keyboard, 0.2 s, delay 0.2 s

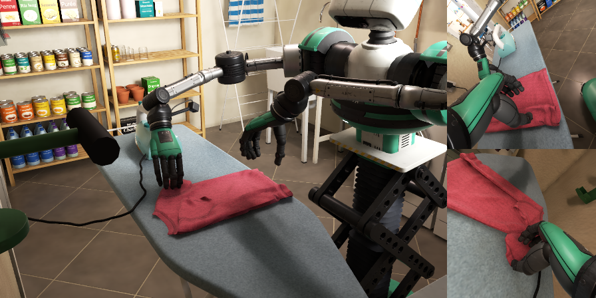R -143 490 974, -1 100 0, 33 0 -94, 44, tips 15 17 125, 21 76 125, 4 77 125, -13 77 122, -28 79 110. L 98 400 911, 1 100 1, 71 0 -71, 51, tips 15 -14 124, 21 -80 125, 4 -80 125, -12 -81 121, -28 -83 109. Base. Camera 1388, -1 38 92, 100 2 0

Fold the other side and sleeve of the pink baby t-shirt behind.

R> f3 x1
